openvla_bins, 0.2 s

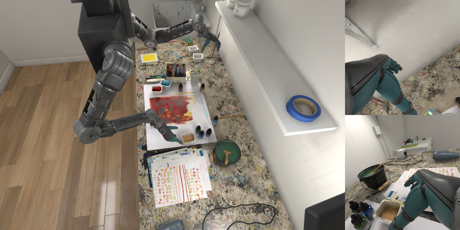R 40 127 1134, 71 24 66, 25 79 -56, 69, tips 15 -10 123, 15 104 124, 7 43 74, -10 40 66. L 270 -466 1310, 1 57 82, -99 10 -5, 96, tips 15 12 123, 21 -106 124, 4 -106 125, -13 -107 122. Base. Camera 1125, 0 -56 -83

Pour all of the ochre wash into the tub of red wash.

126 131 135 133 134 128 182 128 128 128 128 128 128 128 128 128 128 128 128 128 128 128 128 128 128 255 128 128 128 128 128 128 128 128 128 128 128 128 128 128 128
